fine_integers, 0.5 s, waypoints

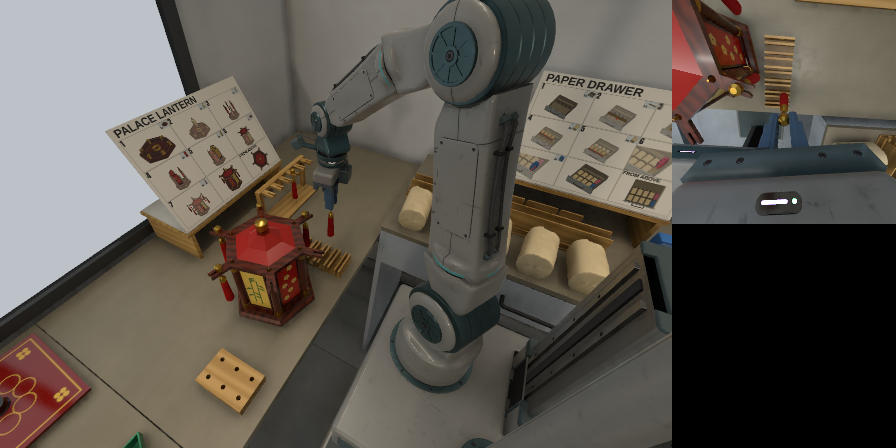R 400 -185 1018, 1 0 -100, 16 -99 0, 14. Base. Camera 101 339 1525, 34 -63 -70, -87 -49 1
39971,-18455,101780,31311,2462,145,1447,0,0,0

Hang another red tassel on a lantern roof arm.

32163,-7497,101845,31260,3681,33,47,7,0,-2
